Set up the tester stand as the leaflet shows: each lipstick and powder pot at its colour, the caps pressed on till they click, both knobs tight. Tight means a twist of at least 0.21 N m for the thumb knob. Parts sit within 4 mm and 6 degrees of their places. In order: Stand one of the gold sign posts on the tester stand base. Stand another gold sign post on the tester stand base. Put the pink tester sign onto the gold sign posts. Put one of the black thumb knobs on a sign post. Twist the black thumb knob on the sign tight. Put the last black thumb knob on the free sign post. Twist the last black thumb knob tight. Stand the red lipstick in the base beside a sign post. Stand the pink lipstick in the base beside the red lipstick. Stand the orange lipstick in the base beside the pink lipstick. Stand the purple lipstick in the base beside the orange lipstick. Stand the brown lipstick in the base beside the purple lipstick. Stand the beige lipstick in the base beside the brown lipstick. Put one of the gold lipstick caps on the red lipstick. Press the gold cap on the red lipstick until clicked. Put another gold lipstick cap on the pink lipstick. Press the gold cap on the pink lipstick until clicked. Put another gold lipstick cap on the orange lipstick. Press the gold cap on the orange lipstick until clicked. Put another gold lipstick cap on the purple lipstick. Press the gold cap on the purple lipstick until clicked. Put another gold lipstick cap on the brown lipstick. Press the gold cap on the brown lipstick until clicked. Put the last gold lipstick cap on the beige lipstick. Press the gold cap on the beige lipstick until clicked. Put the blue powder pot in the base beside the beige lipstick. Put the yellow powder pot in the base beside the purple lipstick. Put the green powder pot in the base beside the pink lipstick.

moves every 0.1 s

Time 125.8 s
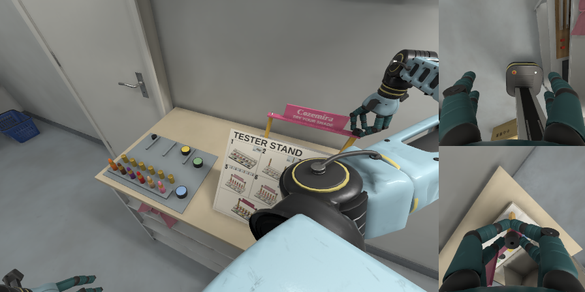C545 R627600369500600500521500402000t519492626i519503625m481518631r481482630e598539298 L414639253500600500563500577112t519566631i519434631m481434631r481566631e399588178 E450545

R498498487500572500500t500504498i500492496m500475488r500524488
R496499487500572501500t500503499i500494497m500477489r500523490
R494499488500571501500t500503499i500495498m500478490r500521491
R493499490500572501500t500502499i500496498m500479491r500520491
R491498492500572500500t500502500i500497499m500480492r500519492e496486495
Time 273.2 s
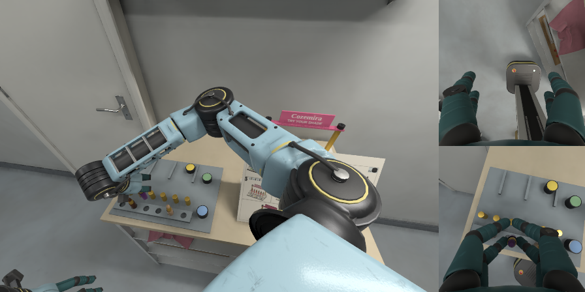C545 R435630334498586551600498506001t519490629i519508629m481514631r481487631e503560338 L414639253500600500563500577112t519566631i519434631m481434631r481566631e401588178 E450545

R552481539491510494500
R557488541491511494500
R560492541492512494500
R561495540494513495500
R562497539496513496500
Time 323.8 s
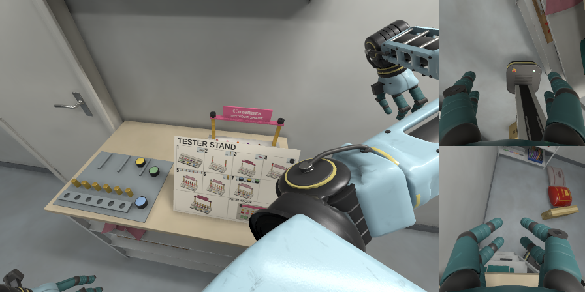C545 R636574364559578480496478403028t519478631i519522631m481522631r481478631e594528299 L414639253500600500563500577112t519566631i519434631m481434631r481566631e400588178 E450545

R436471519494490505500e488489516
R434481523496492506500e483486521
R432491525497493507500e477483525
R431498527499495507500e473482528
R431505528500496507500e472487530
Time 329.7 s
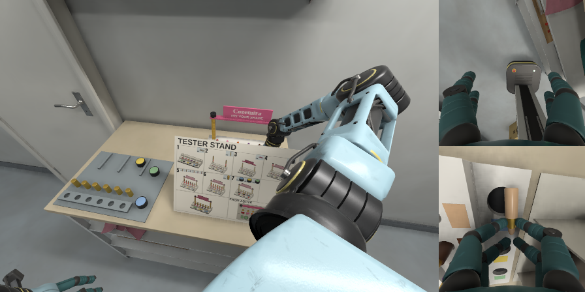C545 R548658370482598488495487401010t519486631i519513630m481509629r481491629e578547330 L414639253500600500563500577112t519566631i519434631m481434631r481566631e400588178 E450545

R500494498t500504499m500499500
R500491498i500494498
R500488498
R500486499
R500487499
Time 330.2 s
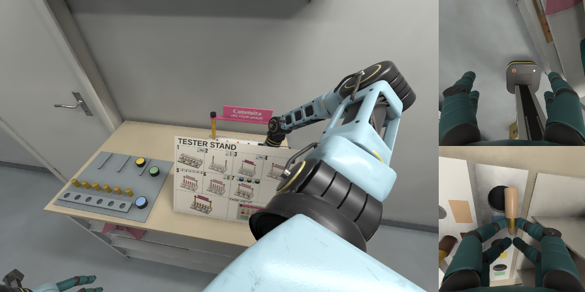C545 R548655370482598488495487401010t519487631i519513630m481509629r481492629e579545330 L414639253500600500563500577112t519566631i519434631m481434631r481566631e400588178 E450545

R500489499
R500492499
hold
hold
hold
hold
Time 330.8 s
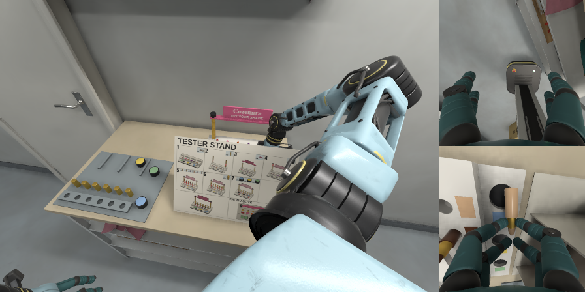C545 R548652370482598488495487401010t519487631i519513630m481509629r481492629e579543329 L414639253500600500563500577112t519566631i519434631m481434631r481566631e400588178 E450545

R497496499500497503500
R492493499499495506500
R485489499499491511500
R480486500498488514500
R478483501498487518500
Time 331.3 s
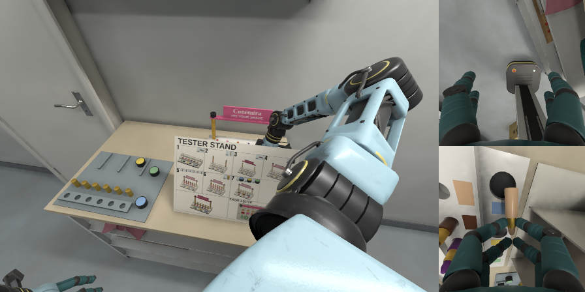C545 R544649371474595485505485401010t519487631i519513630m481509629r481492629e580543328 L414639253500600500563500577112t519566631i519434631m481434631r481566631e400588178 E450545

R478482502498487520500
R483482505498490522500
R488482507499493523500
R496484510500498524500
R501485511500501525500
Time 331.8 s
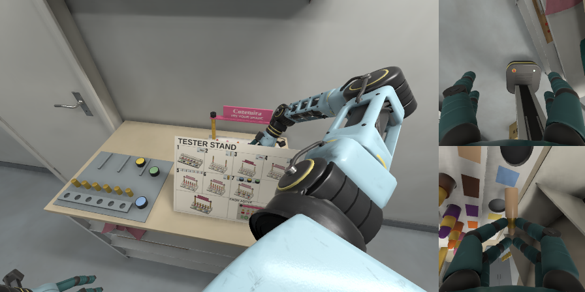C545 R536642373449583477522487403010t519487631i519513630m481508629r481492629e581547328 L414639253500600500563500577112t519566631i519434631m481434631r481566631e400588177 E450545

R508487513501505525500
R511488513501508524500
R514489514501510523500
R515490513501511522500
R516491512502512522500
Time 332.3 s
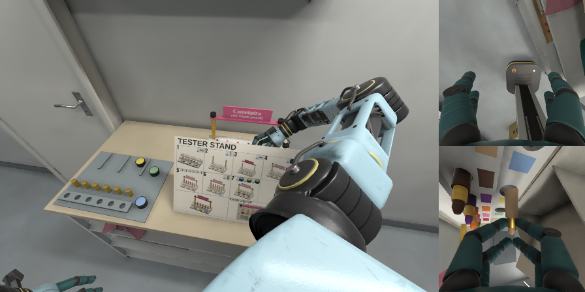C545 R540637379423561484515494401010t519487631i519512630m481509629r481492629e580553329 L414639253500600500563500577112t519566631i519434631m481434631r481566631e400588177 E450545

R517491510502514521500
R517491509502515520500
R517491507502516519500
R517491506503517519500
R517492504503518518500
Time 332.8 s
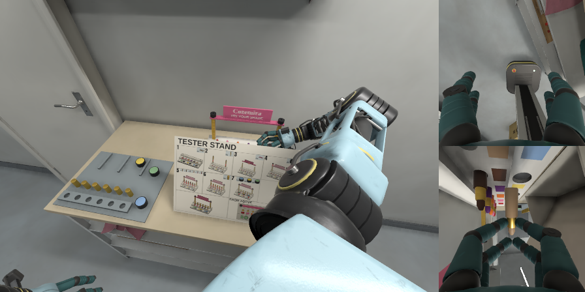C545 R546633384407537504496499400009t519487631i519512630m481508629r481492629e579559330 L414639253500600500563500577112t519566631i519434631m481434631r481566631e400588177 E450545

R517492503503518517500
R517493502503519517500
R516494501503519516500i500493498m500499500r500501500
R516496502503520515500
R516499503503521514500
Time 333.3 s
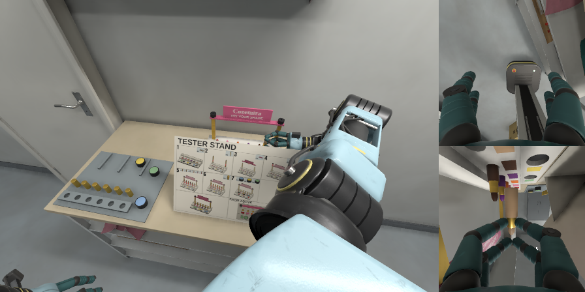C545 R553630386406514530470499405009t519487631i519512630m481508629r481493629e579562330 L414639253500600500563500577112t519566631i519434631m481434631r481566631e400588178 E450545

R517502504503522512500
R517508506504523509500
R516514508504522505500
R513517509503519502500
R509517508502514499500
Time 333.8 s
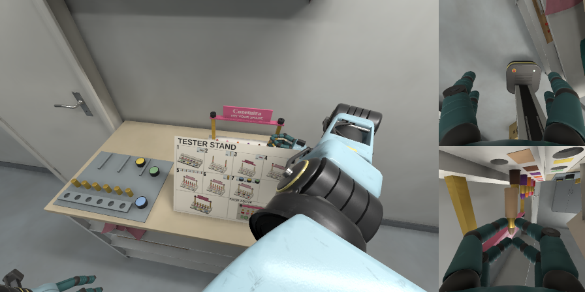C545 R560633390418501557443498418009t519487631i519512631m481508629r481493629e578567330 L414639253500600500563500577112t519566631i519434631m481434631r481566631e400588178 E450545

R505512505501509498500
R502507502
hold
hold
hold
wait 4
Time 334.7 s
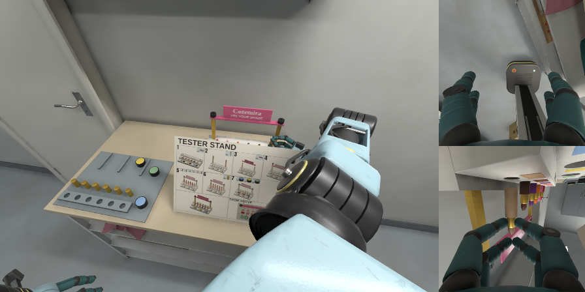C545 R562637392423502563437500423009t519487631i519512631m481508629r481493629e577569330 L414639253500600500563500577112t519566631i519434631m481434631r481566631e400588178 E450545

R500500498497500496500
R499500498495500492500
R499501498495500492500
R499501498
R500504498
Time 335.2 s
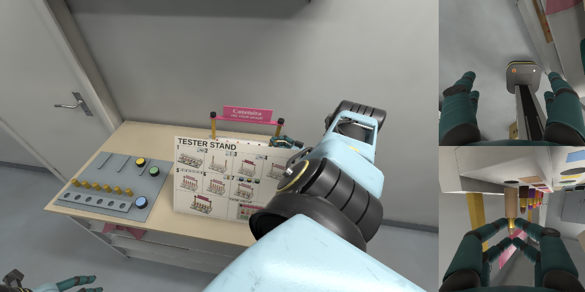C545 R561638391423511563436501423009t519487631i519512631m481508629r481493629e579564330 L414639253500600500563500577112t519566631i519434631m481434631r481566631e400588178 E450545

R501506499
R501508499
R500507499
R499505498
Rt500503499m500498499r500501499
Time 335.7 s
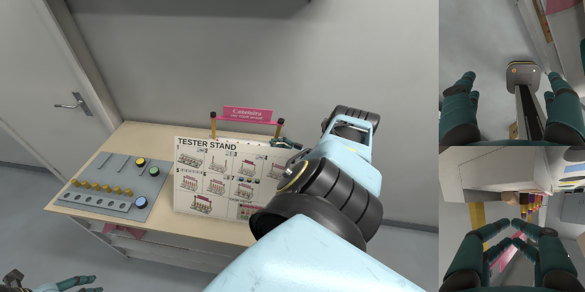C545 R561641391423511563437501423000t519490630i519506629m481508629r481493629e578567330 L414639253500600500563500577112t519566631i519434631m481434631r481566631e400588178 E450545

hold
Rt500498501i500503502m500502501r500498501
Rt500501500i500499500m500498500r500502500
Rr500503500
R501499498500500499500t500501500i500499500m500498500r500502500
R502499496499500496500t500495501i500505501m500505501r500495501
R503499494498500491500t500490501i500512501m500511501r500488501
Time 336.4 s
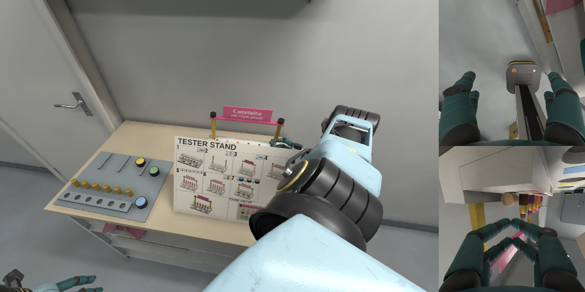C545 R561641391423512563437501423000t519490630i519507629m481508630r481493630e578567330 L414639253500600500563500577112t519566631i519434631m481434631r481566631e400588178 E450545

R504498492497499486500t500489501i500514501m500513501r500487501
R504497491496499482500i500511501
R504497491495498480500
R503498492494498479500
R502498494493498478500
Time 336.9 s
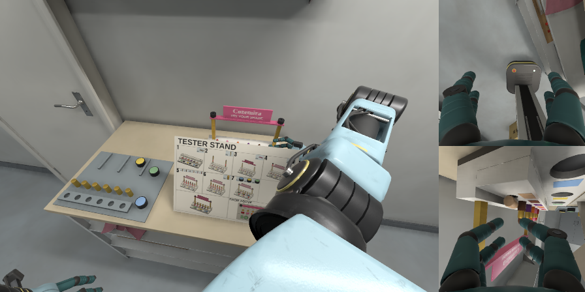C545 R563641389427531562438511422024t519479631i519520631m481520631r481480631e581554328 L414639253500600500563500577112t519566631i519434631m481434631r481566631e400588178 E450545

R503497495494499478500e508464487
R503497495494499478500
R503497495494499478500
R502498496494499479500
R501498497495499481500
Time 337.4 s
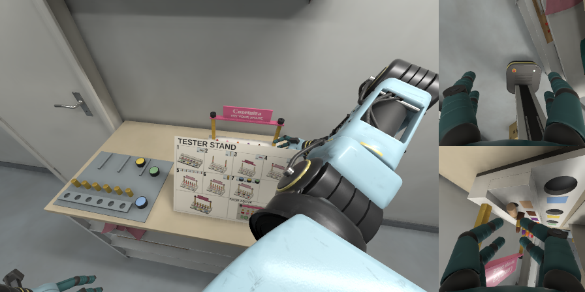C545 R564641387442559556445523420025t519479631i519521631m481521631r481480631e584540324 L414639253500600500563500577112t519566631i519434631m481434631r481566631e400588178 E450545

R500498498496499485500
R500498498497499490500
hold
R500499499
hold
